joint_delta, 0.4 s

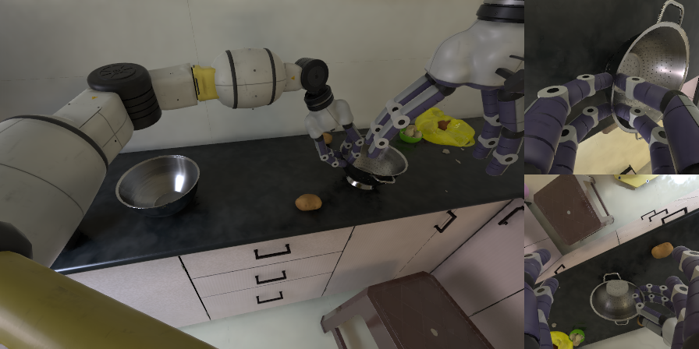R joints 102 29 -70 94 104 -115 -25, 649 -187 1180, 0 0 -100, -9 100 0, 202, tips 29 -117 235, 29 116 235, -29 116 235, -29 -116 235. L joints 98 19 -95 73 -73 61 -18, 873 -37 972, 17 -47 -87, 29 -81 50, 0, tips 29 15 234, 29 -11 234, -29 -8 234, -29 17 234. Torso joints 582. Camera 151 28 1455, 71 25 -66, 34 -94 0

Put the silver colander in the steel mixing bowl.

R503498501496502497499500 L543519504516531528502500t500481491i500527486m500529485r500471486 T495
